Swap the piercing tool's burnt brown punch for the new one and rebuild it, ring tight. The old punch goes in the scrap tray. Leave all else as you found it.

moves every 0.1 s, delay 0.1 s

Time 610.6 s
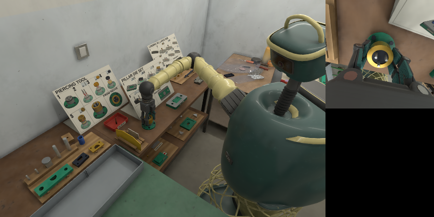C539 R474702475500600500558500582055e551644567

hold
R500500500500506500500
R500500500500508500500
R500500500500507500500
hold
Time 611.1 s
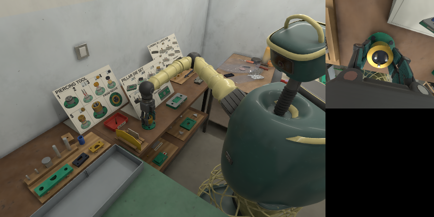C539 R474702475500600500563500578055e551644567

hold
R501500499500500500530
hold
hold
hold
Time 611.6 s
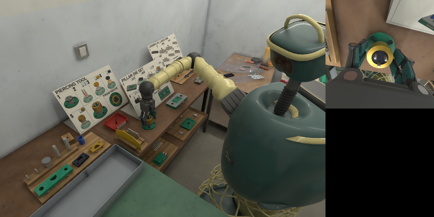C539 R474702475500600499564500577080e551644567

R500499499
R500495500
R500490500
R501485500
R500480500
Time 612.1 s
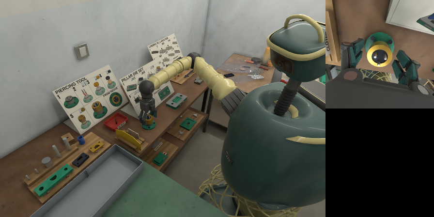C539 R474699475500600499564500577085e551644567

R500476500
R500474499500500500528
R500473499
R502474498
R504474496
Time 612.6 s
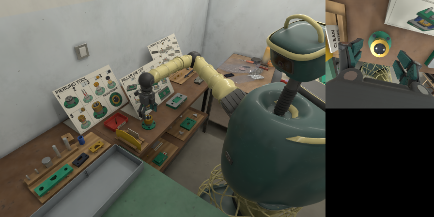C539 R474686475500600499564501576107e551642567

R506474494
R509476493
R511478491
R511480492
R510482493
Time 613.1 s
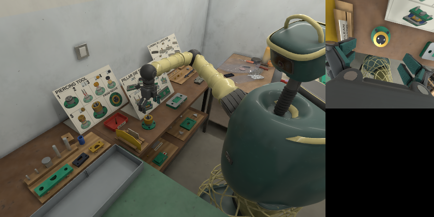C539 R478673472500600499564501576112e550638566

R508486494
R505490496
R503495497
hold
hold
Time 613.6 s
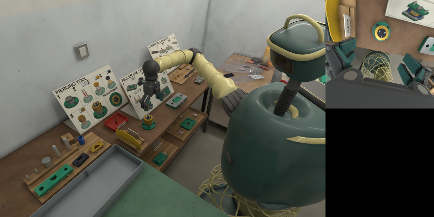C539 R482668469500600499564500577112e549636566

hold
hold
hold
hold
hold
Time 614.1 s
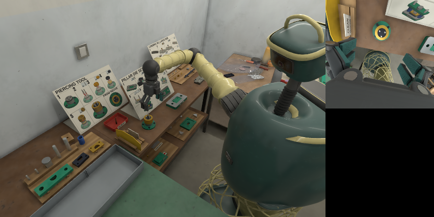C539 R481668470500600499564500577112e549636566

hold
hold
hold
hold
hold
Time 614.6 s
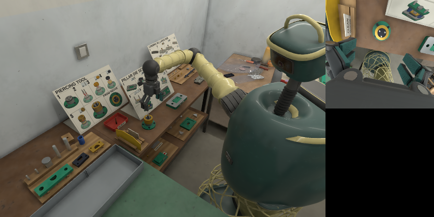C539 R481668470500600499564500577112e549636566

done
